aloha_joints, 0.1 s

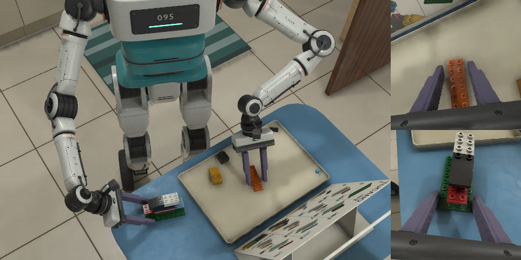R joints 45 21 -34 48 -94 82 -92, 549 -124 17, -5 73 -68, 100 7 0, 62. L joints 54 55 -87 115 -158 66 81, 497 244 31, 58 5 -81, 8 -100 0, 44. Torso joints 399. Base. Camera 1241 -133 1462, -56 12 -82, 18 98 3
[0.935, 0.958, -1.521, 2.014, -2.750, 1.146, 1.420, 0.35, 0.778, 0.374, -0.600, 0.834, -1.648, 1.428, -1.610, 0.49, 0.399, 0.000, 0.000, 0.000]

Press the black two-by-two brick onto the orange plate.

[0.916, 0.942, -1.525, 1.991, -2.783, 1.141, 1.435, 0.03, 0.776, 0.372, -0.603, 0.831, -1.652, 1.423, -1.612, 0.41, 0.399, 0.000, 0.000, 0.000]
